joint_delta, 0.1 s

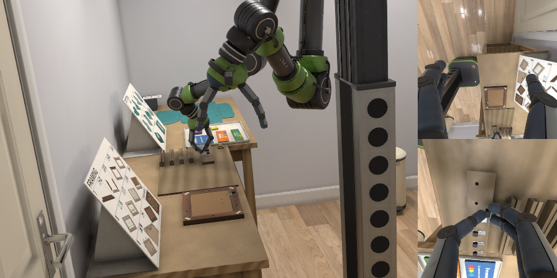R joints 24 15 58 -23 -108 -35, 418 -414 858, -2 0 -100, 98 19 -2, 4, tips 0 -11 145, 12 10 146, -12 11 146. L joints 54 6 129 37 -108 137, 358 496 1192, 2 2 -100, 99 -14 2, 126, tips 0 75 145, 12 -74 147, -12 -74 147. Torso joints 828. Base. Camera 447 1669 1502, -3 -96 -28, -99 6 -11

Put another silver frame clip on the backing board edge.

R511523465567475607496t500505498i500497499m500495498 B500500500
